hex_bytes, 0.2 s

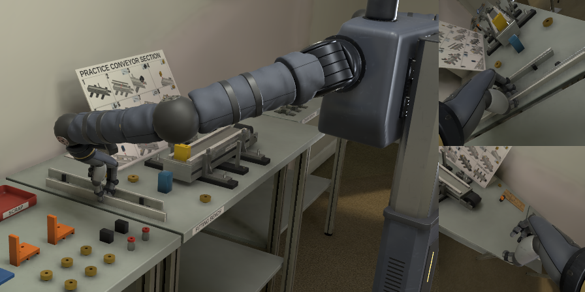R 365 461 2038, 0 100 0, -88 0 47, 22, tips 15 21 124, 15 73 125, 7 44 74, -10 40 66, -21 39 60. L -238 663 1450, 0 100 -1, -47 -1 -88, 5, tips 15 -35 124, 23 -56 125, 6 -55 125, -10 -40 62, -21 -39 56. Base. Camera 684, 2 33 94, 100 -7 0

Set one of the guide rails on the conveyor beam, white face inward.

800800800800800800C498008008008008008008008008008008008008008008008017E76DF7FF8027F3FFF8008008007FD80E7F88008008008018017F07FC8007F1800800800
